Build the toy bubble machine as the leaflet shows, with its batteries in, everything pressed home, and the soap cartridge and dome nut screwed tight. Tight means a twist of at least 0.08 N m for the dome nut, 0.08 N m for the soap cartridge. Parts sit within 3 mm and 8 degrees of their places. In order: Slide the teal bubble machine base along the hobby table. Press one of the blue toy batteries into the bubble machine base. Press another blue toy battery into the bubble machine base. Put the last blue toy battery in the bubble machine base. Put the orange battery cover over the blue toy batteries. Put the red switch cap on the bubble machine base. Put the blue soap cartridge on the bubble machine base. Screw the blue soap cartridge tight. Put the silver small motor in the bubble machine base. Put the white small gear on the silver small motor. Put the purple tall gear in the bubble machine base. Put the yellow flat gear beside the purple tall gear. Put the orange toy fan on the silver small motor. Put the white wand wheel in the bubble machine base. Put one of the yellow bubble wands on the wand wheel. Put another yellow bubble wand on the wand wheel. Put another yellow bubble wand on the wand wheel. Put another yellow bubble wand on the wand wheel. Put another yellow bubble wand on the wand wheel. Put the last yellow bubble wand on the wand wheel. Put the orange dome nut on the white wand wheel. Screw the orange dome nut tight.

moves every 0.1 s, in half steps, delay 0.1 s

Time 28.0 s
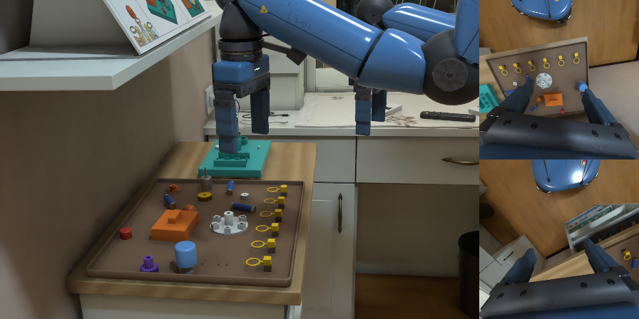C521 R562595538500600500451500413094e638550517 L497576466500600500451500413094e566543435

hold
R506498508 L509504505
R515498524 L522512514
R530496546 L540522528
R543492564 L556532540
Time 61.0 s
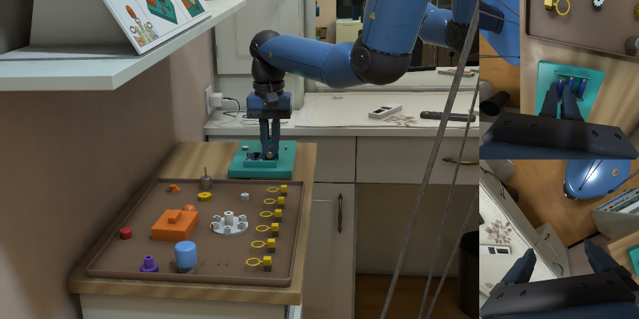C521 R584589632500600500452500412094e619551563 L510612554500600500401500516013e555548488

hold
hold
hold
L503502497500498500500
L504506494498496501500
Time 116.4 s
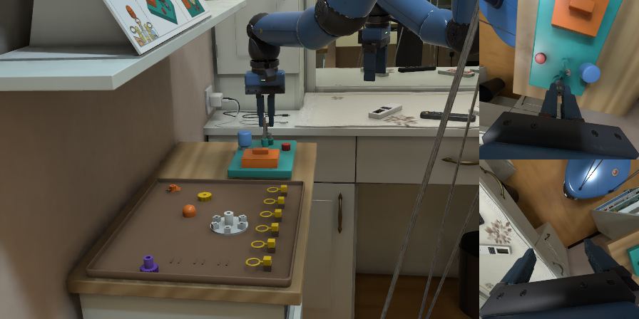C521 R584589632500600500452500412094e619551563 L509607589500600499400500508014e543532519

L500516500
L500518500
L500514500
L500512500
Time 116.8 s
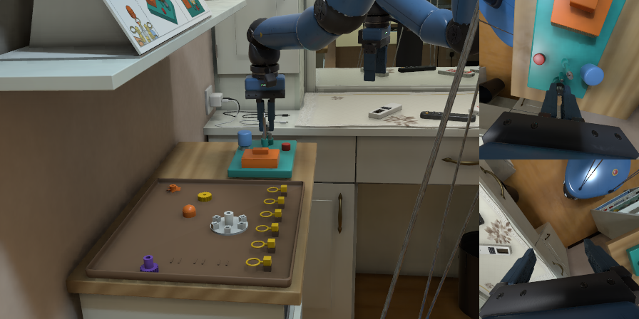C521 R584589632500600500452500412094e619551563 L509610589500600499400500508014e543531520

L500512500
hold
hold
hold
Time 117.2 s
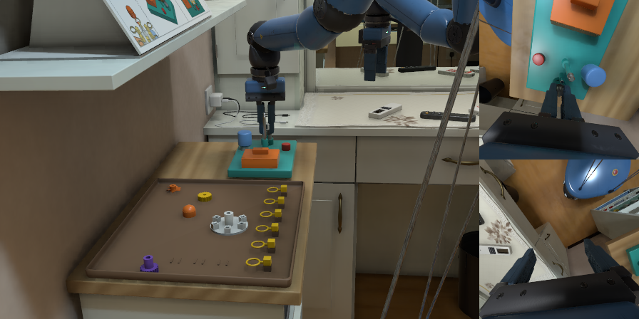C521 R585589632500600500452500412094e619551563 L509611589500600500400500508014e542530521

L500502500
L499498498500500500515
L499496498500500500506
hold
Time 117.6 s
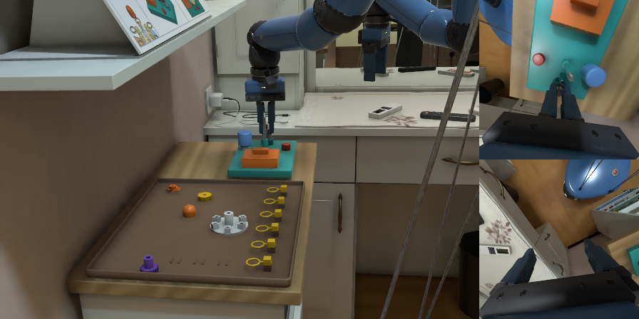C521 R584589632500600500452500412094e619551563 L509611589500600499400501508014e543531520

hold
L500498500
hold
L500498500500500500511
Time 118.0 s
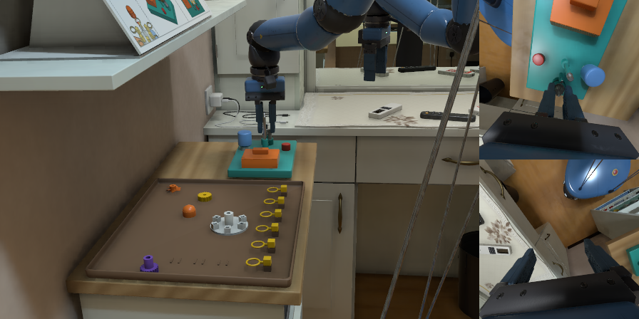C521 R584589632500600500452500412094e619551563 L509611589500600499400500508020e543531520

L500484500
L502464499
L506440494
L513422483
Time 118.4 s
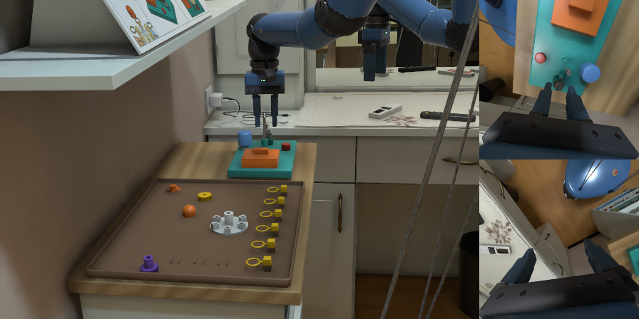C521 R584589632500600500452500412094e619551563 L509605589500600500400500508031e543532519

L521424463500498500500
L528438440
L531462413500498500500
L526486393
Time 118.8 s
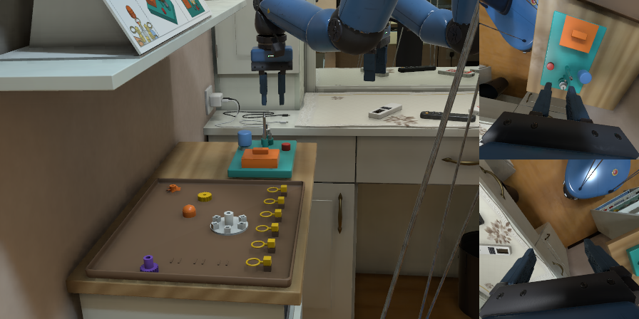C521 R584589632500600500452500412094e619551563 L515589576500600501400500507031e550542505

L507510381
L485524378
L469534382
L458536387
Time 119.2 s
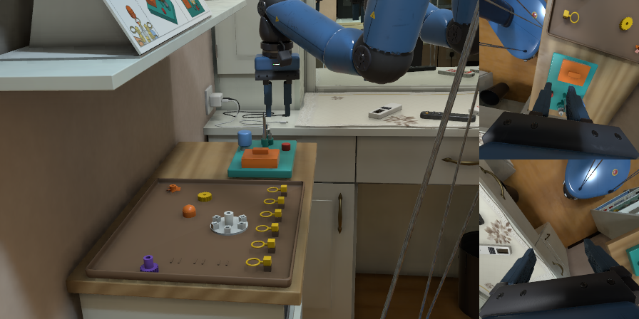C521 R584589632500600500452500412094e619551563 L514592554500600501400500506031e555548489

L449536391
L443534393
L438534395
L435534398
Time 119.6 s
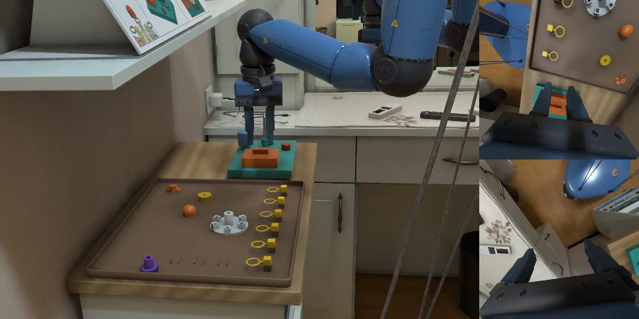C521 R584589632500600500452500412094e619551563 L502600530500600501400500506031e560550476

L435534400500498500500
L435534400
L433530399499498503500
L431524395
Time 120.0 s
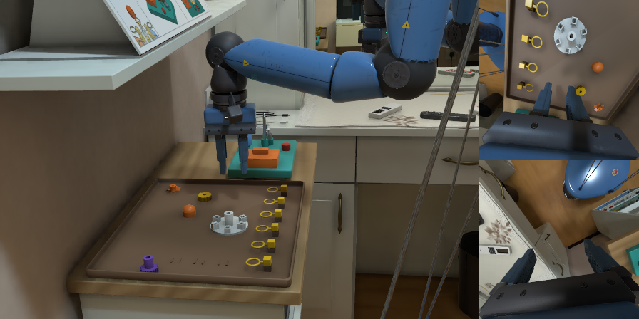C521 R584589632500600500452500412094e619551563 L488607508501600501400501505031e560551473

L433520392498498501500
L435516392498496501500
L436512391498496501500
L438510388498496501500
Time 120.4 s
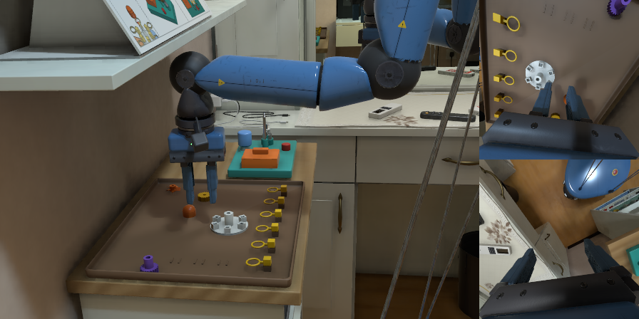C521 R584589632500600500452500412094e619551563 L472611482501600501400501503031e551550471

L440510390498494501500
L446508394496494501500
L452508406496494501500
L459510419499494503500
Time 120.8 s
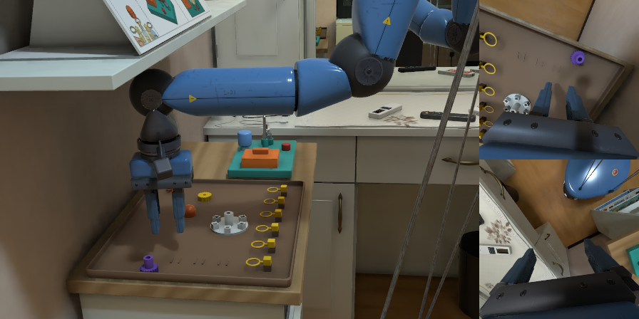C521 R584589632500600500452500412094e619551563 L461614460501600500400501499031e540547466

L471510440
L482510462498498501500
L492506484
L496500495
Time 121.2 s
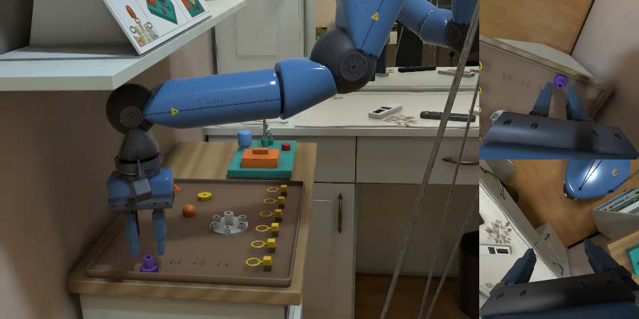C521 R584589632500600500452500412094e619551563 L457616450500600500400500497031e535545463

hold
hold
hold
L502510499
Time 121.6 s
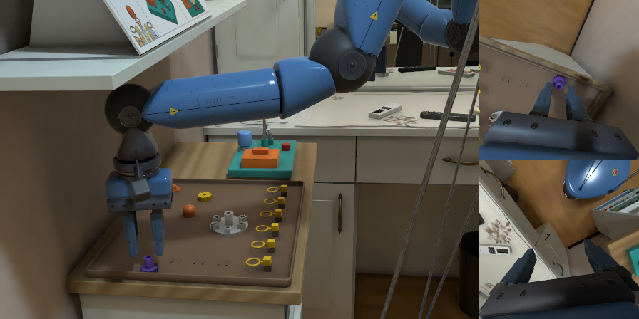C521 R584589632500600500452500412094e619551563 L456616450500600500400500497031e534544463

L503520501
L503522501
L503520501500500500470
hold
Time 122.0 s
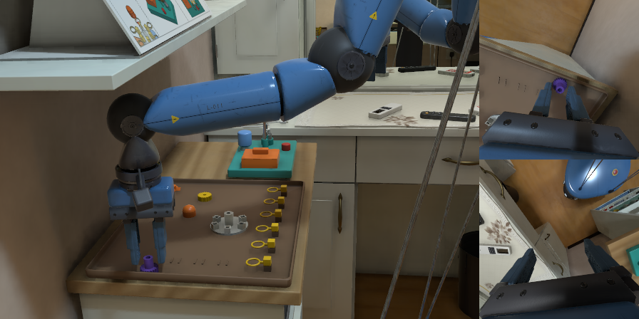C521 R584589632500600500452500412094e619551563 L457620450500600500400500497031e534544463

L501502502
hold
L500500500
hold
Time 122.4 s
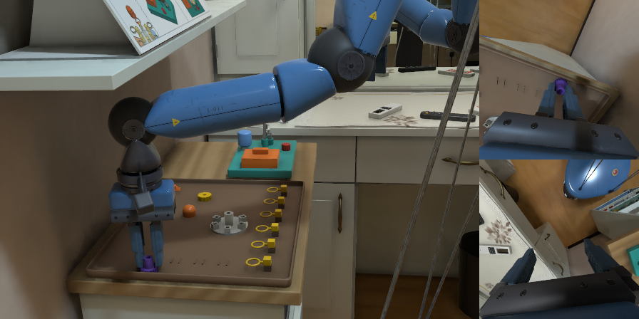C521 R584589632500600500452500412094e619551563 L457620451500600500400500497014e534544463

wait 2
L502498499
L506490504
L512480515
L527478535
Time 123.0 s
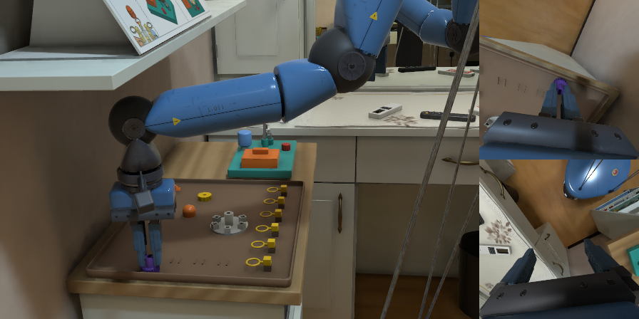C521 R584589632500600500452500412094e619551563 L458619451500600500400500497013e536545464

L544478554500498500500
L562478574502496499500
L572476589
L575474599502498499500
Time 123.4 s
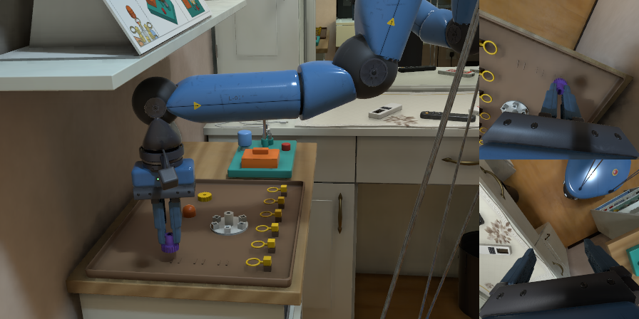C521 R584589632500600500452500412094e619551563 L466615462500600500400500495013e546548467

L574472601502498499500
L570472603502498499500
L565470602502498499500
L560470606502496499500
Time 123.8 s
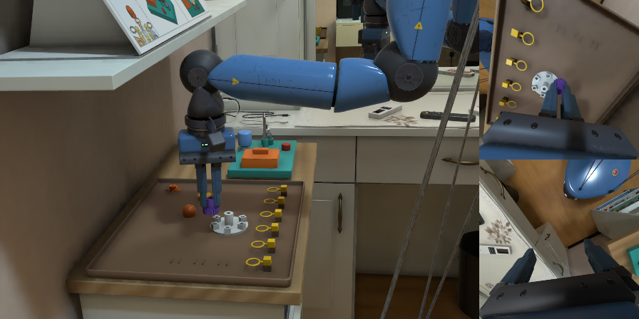C521 R584589632500600500452500412094e619551563 L482608484499600500400499494013e561551470

L554470611
L547470617501498497500
L542468621501496497500
L534464622
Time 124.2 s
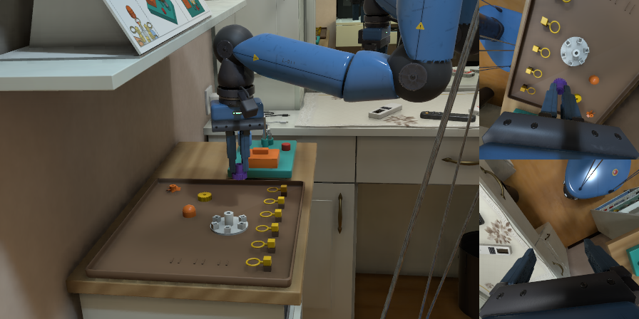C521 R584589632500600500452500412094e619551563 L495601511500600500400500491013e563551471

L528464622502496499500
L524468623502496499500
L520472622502496499500
L516476626501496497500
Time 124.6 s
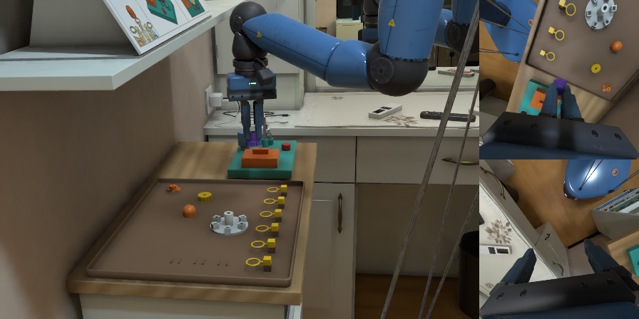C521 R584589632500600500452500412094e619551563 L501594537499600500401499488013e555549483

L517480628499494498500
L518484625500494500500
L518486617502494499500
L515490597502496499500
